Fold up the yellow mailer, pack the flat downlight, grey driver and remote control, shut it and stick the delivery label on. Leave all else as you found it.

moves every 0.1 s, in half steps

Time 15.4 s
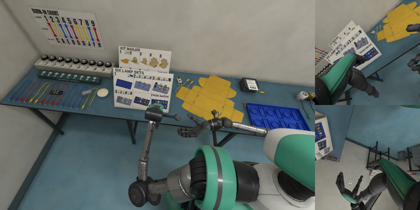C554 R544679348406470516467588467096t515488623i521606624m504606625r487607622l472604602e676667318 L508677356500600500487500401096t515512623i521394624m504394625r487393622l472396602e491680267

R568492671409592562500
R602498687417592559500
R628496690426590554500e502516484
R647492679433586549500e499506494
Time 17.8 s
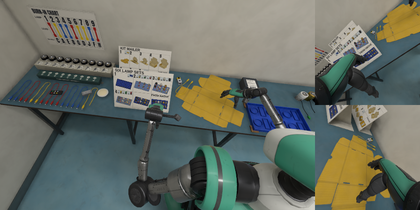C554 R636704408500600500436500577096t515488623i521606624m504606625r487607622l472604602e678671313 L508677356500600500487500401096t515512623i521394624m504394625r487393622l472396602e491680267

hold
R500518502500498500500
R499536506500496500500
R497548506500494498500
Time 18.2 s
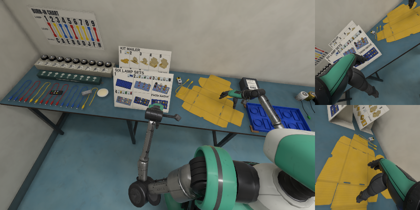C554 R635709409500600500435500576096t515488623i521606624m504606625r487607622l472604602e677672313 L508677356500600500487500401096t515512623i521394624m504394625r487393622l472396602e491680267

R497548506500494498500
R499548504500494500500
R499546506500496500500
R497546506500496500500
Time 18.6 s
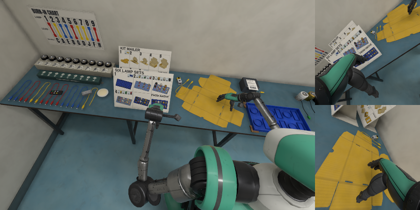C554 R635718410501600499432501573096t515488623i521606624m504606625r487607622l472604602e674673314 L508677356500600500487500401096t515512623i521394624m504394625r487393622l472396602e491680267

R497544508500494498500
R499544508500494498500
R501542508500496500500
R499526504
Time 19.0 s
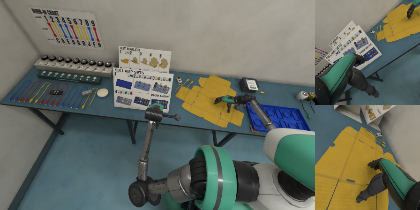C554 R635729412501600499429502571096t515488623i521606624m504606625r487607622l472604602e670672316 L508677356500600500487500401096t515512623i521394624m504394625r487393622l472396602e491680267

R500508502
hold
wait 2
R500502500
R500506500
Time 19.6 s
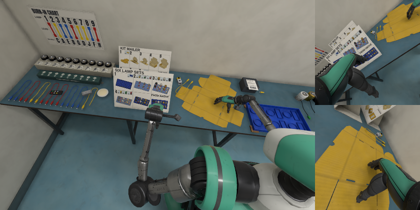C554 R635729412501600499429501571096t515488623i521606624m504606625r487607622l472604602e669672316 L508677356500600500487500401096t515512623i521394624m504394625r487393622l472396602e491680267

R498506500
R498506500
R500504500
R500504500
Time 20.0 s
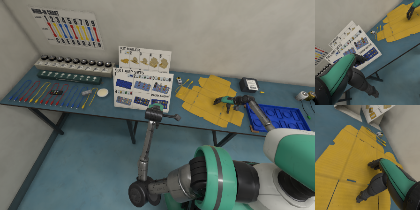C554 R634731412501600499429501571096t515488623i521606624m504606625r487607622l472604602e668672316 L508677356500600500487500401096t515512623i521394624m504394625r487393622l472396602e491680267

R500506500
R500506500
R502506500
R502506500
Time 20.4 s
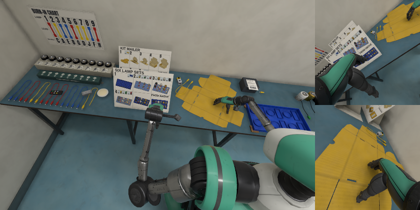C554 R635732412501600499429501571096t515488623i521606624m504606625r487607622l472604602e668672316 L508677356500600500487500401096t515512623i521394624m504394625r487393622l472396602e491680267

R502506498
R500504498
R500504500
R500508500
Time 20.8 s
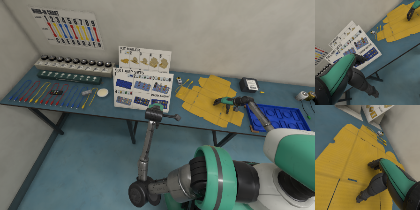C554 R635733412501600499429501571096t515488623i521606624m504606625r487607622l472604602e668673316 L508677356500600500487500401096t515512623i521394624m504394625r487393622l472396602e491680267

R502510500
R500500500
hold
R500500500
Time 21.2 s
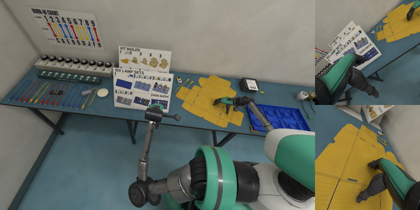C554 R635733412501600500429501571096t515488623i521606624m504606625r487607622l472604602e668673316 L508677356500600500487500401096t515512623i521394624m504394625r487393622l472396602e491680267

hold
hold
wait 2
R500502498
R500506498500498500500
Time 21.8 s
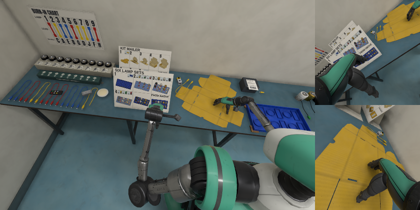C554 R635733412501600500429501571096t515488623i521606624m504607625r487607622l472604602e668673316 L508677356500600500487500401096t515512623i521394624m504394625r487393622l472396602e491680267

hold
R502506500500500500500
R500508500m500500501
R500508498500500500500
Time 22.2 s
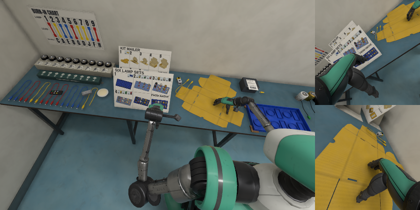C554 R635733412500600501429499570096t515488623i521606624m504606625r487607622l472604602e668673316 L508677356500600500487500401096t515512623i521394624m504394625r487393622l472396602e491680267

hold
R502508498498500500500
R501508492498498500500
R500508486498496498500
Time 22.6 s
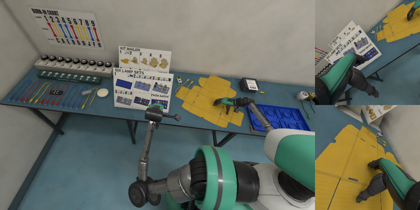C554 R635733412499600502428498570096t515488623i521606624m503608625r487607622l472604602e669674315 L508677356500600500487500401096t515512623i521394624m504394625r487393622l472396602e491680267

R500508482498494498500
R500508480498494498500m502497501
R501508478498494498500m502496501
R501510478496492499500m502495501
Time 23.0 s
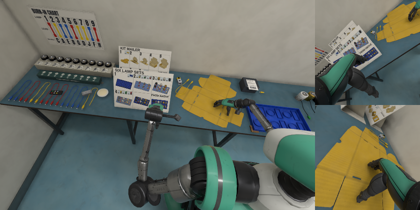C554 R635733408499600502426498567096t514488623i521606624m503610625r487607622l472604602e671676312 L508677356500600500487500401096t515512623i521394624m504394625r487393622l472396602e491680267

R500510480496492499500m502494501
R500510480498494498500t501499500
R501510478498494498500m502494501
R502510480496494499500m502494501
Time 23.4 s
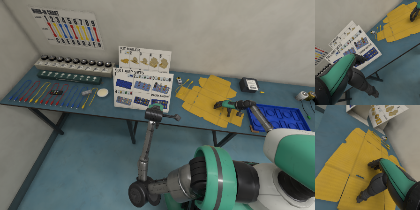C554 R635733405499600502423498564096t514488623i521606624m504608625r487607622l472604602e673678310 L508677356500600500487500401096t515512623i521394624m504394625r487393622l472396602e491680267

Rm502494501
Rt502499500m501494501
hold
Rt502500500m501494501
Rt500501500m500499501
Rt500497499i500505498m500502500
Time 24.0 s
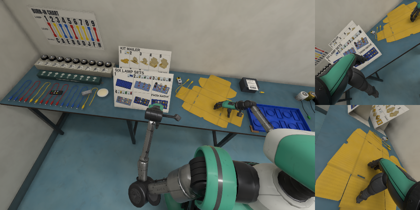C554 R635733404499600502422498563096t515487623i521606624m504607625r487607622l472604602e674678309 L508677356500600500487500401096t515512623i521394624m504394625r487393622l472396602e491680267

Rt498490495i500514493m500508496r500505497l500502499
R501510496t503481489i500519488m500516490r500512493l499507495
Rt500481487i500518487m500518487r500520486l498515487
Rt501487489i500514489r500515489l498517484
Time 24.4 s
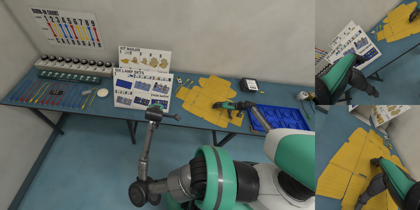C554 R635735403500600501422499563096t516468611i521626613m504624613r487623611l471614595e674679309 L508677356500600500487500401096t515512623i521394624m504394625r487393622l472396602e491680267

Rt502493493i500508491m500508493
Rt501497497i500502496r500506495
Rt498499499m500503498
R500500502t498500499l499504496
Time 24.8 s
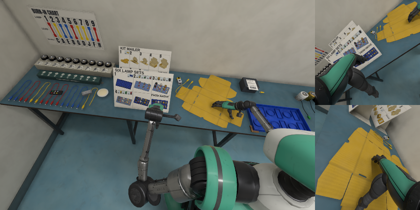C554 R635735403500600500422500563096t515463607i521629607m504630608r487631605l470622587e673678309 L508677356500600500487500401096t515512623i521394624m504394625r487393622l472396602e491680267

R507502511500504500500
R515504520500508500500
R517506524500508502500
R515506522500508502500
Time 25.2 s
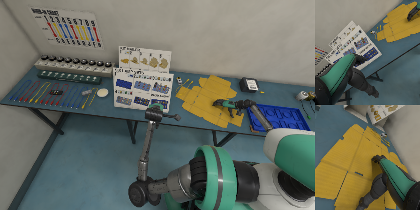C554 R638736407499600500425499566096t515464606i521629607m504630608r487631604l469625583e672677312 L508677356500600500487500401096t515512623i521394624m504394625r487393622l472396602e491680267

R510502513
R504500503
hold
hold
R500500500
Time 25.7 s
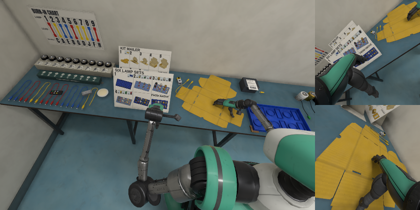C554 R638736408499600500426499568096t515464606i521629607m504630608r487631604l469625583e671676313 L508677356500600500487500401096t515512623i521394624m504394625r487393622l472396602e491680267

R500502500
R500506500
R500506500
R500506500
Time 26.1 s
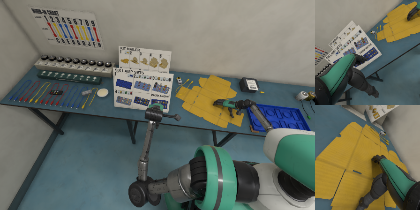C554 R638737409499600500426499568096t515464606i521629607m504630608r487631604l469625583e671676313 L508677356500600500487500401096t515512623i521394624m504394625r487393622l472396602e491680267

R500506500
R500506500
R500508500
hold
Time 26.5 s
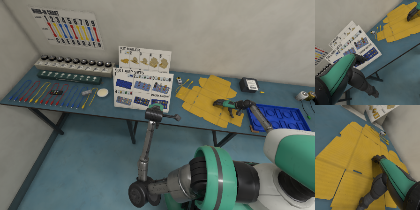C554 R638738409499600501426498568096t515463605i521629607m504631608r487631604l469625583e670676313 L508677355500600500487500401096t515512623i521394624m504394625r487393622l472396602e491680267

Rt500501501
hold
R500508498
hold
R501508492498498498500m500499501
R502508486498496498500t500501502
R502508482498494498500
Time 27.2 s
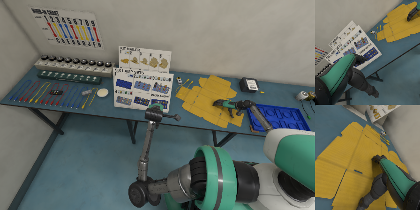C554 R638738408499600501425499567096t514463606i521629607m503632607r487631604l469625583e671676312 L508677356500600500487500401096t515512623i521394624m504394625r487393622l472396602e491680267

R502508480498494500500
R503508477498494500500m501497502
R503510479500494500500
R503510479500494500500t502500500m501497502
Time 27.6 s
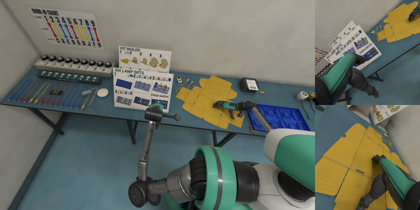C554 R638738404500600501423499563096t514464607i521629607m503631608r487631604l469625583e673678310 L508677356500600500487500401096t515512623i521394624m504394625r487393622l472396602e491680267

R502510480498494500500m502497502
R503510479498494500500
R503510479498494500500t503500500
Rm501496502
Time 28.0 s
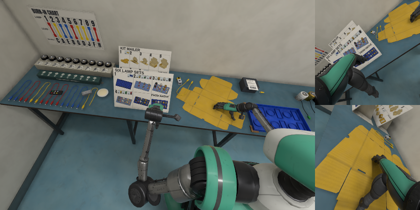C554 R639738401500600501420499560096t515464607i521629607m504632608r487631604l469625583e675679307 L508677356500600500487500401096t515512623i521394624m504394625r487393622l472396602e491680267

Rt502500499
hold
Rt502501500
Rt500500501i504499503m500510495r497497505l494496504
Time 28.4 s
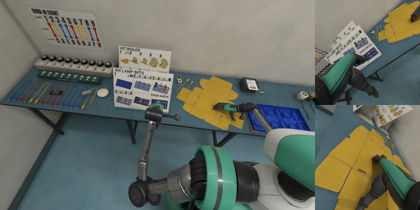C554 R639738401499600501420499560096t515463605i521629607m504631607r487631604l469625583e675680307 L508677356500600500487500401096t515512623i521394624m504394625r487393622l472396602e491680267

Ri504503499m500508497r497498504
Ri505504498m500502502r497500503
Ri506506495m500500504r498503500
Ri506505496m500501502r498502500
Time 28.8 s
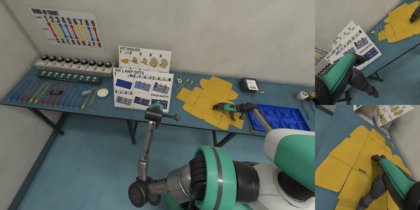C554 R639738400500600501420499560096t515463606i527634605m505638607r484632608l463621587e675680307 L508677356500600500487500401096t515512623i521394624m504394625r487393622l472396602e491680267

Rt501500500i501504497m500503501r498503499
Ri497503499r499504497
hold
Ri498501499m500506496r501506495
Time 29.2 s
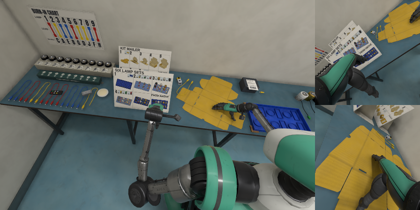C554 R639738400500600501420499560096t515463606i527639602m505641608r482636606l463621587e675680307 L508677356500600500487500401096t515512623i521394624m504394625r487393622l472396602e491680267

Rm500507495
Ri500502498m500507495
Ri500504496m500505497r500501500
Ri500503497m500502500
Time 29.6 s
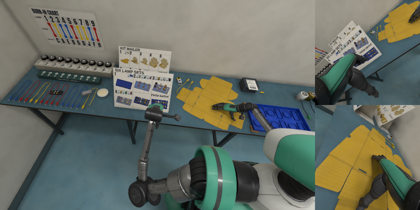C554 R639738400500600500420500559096t515463606i526640601m505650602r483641601l463621587e675679307 L508677356500600500487500401096t515512623i521394624m504394625r487393622l472396602e491680267

Rm500499501
Ri500499501m500498502
R502506498498500500500
R502506498498500498500i500499501
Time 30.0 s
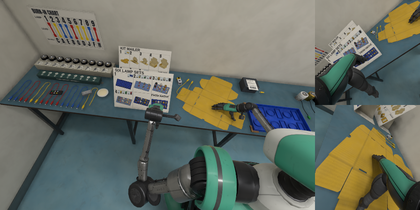C554 R639738400501600499420502559096t515463606i526640601m505649603r483641602l463621587e675679308 L508677356500600500487500401096t515512623i521394624m504394625r487393622l472396602e491680267

R500506498
R500506498m500499501
R500506496500500500500m500498501
R501508492500498500500m500497502
R502508486498496500500
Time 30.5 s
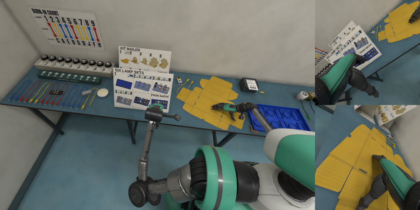C554 R639739400502600499419502559096t515463606i526640602m504649603r483641602l463621587e675679307 L508677356500600500487500401096t515512623i521394624m504394625r487393622l472396602e491680267

R504506481498494500500m500497503
R504508481500494500500m501497503
R504508481500494500500
R502508482498494500500
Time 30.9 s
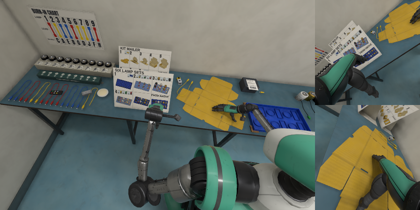C554 R639739397502600500417502556096t515463606i526640602m503648603r483641602l463621587e677680305 L508677356500600500487500401096t515512623i521394624m504394625r487393622l472396602e491680267

R502508482498494500500m502500500
R502508482498494500500m504500501
R502508482498492500500m505500501
R502508482500492500500m505499503
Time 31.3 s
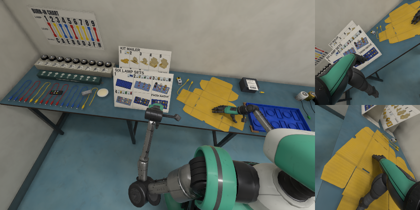C554 R639739394502600499415502552096t515463606i526640602m505650602r483641602l463621587e678681304 L508677356500600500487500401096t515512623i521394624m504394625r487393622l472396602e491680267

R502506482500494500500m503497504
R504508481498494500500m501495505
R504508481498494500500
R502508482498494500500
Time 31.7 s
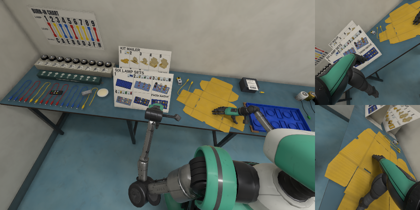C554 R639739391502600500413502549096t515463606i526640602m506650603r483641602l463621587e680682302 L508677356500600500487500401096t515512623i521394624m504394625r487393622l472396602e491680267

R502508482498494500500
R502508482498492500500
R502508482
R502508484498494498500m498499499
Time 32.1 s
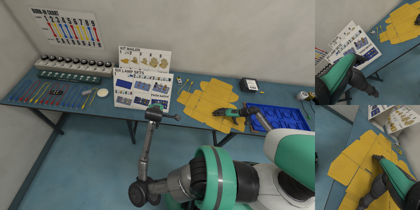C554 R639738388501600500411501545096t515463606i526640602m506649604r483641602l463621587e681683300 L508677356500600500487500401096t515512623i521394624m504394625r487393622l472396602e491680267

R502508488m497499498
Rm498499498
Rm500498501r500499500
Ri501501498m502497503r500500499
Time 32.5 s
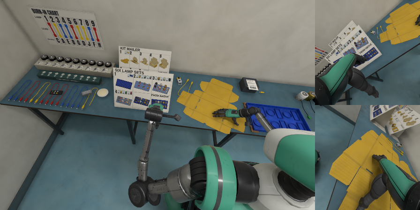C554 R639739387502600499410502544096t515463606i526640601m503649601r483641602l463621587e681683300 L508677356500600500487500401096t515512623i521394624m504394625r487393622l472396602e491680267

R500496502500500500500i501502496m503497505
R497486506
R494480515i500499501m501500502r500500501
R485484528500508500500i499498503
